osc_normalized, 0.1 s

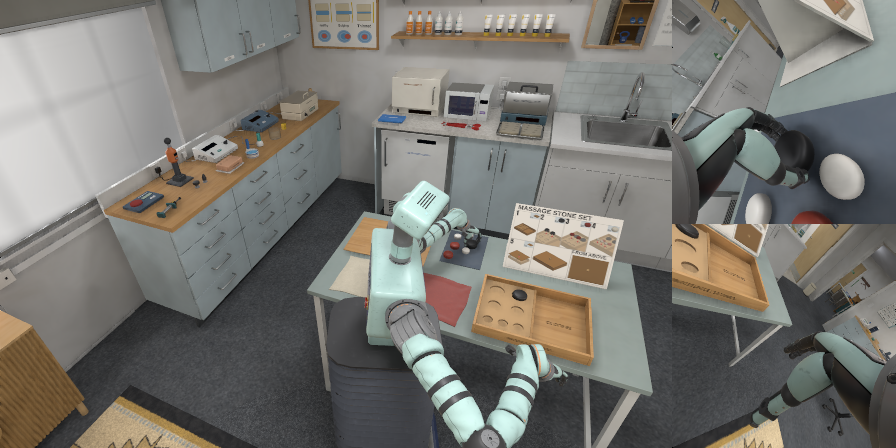R 453 -214 188, 0 0 -100, 94 35 0, 81, tips 13 -10 103, 18 89 104, 3 90 105. L 426 683 25, 0 0 -100, -92 -39 0, 53, tips 13 -7 105, 18 -72 105, 3 -72 106. Base. Camera -28 -966 1296, -11 81 -57, 99 9 -6

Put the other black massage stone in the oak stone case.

[0.000, 0.000, 0.000, 0.000, 0.000, 0.000, -1.00, 0.000, 0.000, 0.000, 0.000, 0.000, 0.000, 0.000, 0.000, 0.000, 0.000, 0.000, 0.000, 0.000, 0.000, 0.000, 0.14, 0.000, -0.021, -0.006, -0.004, 0.016, -0.006, 0.000, 0.008, -0.006, 0.000, 0.000, 0.000]
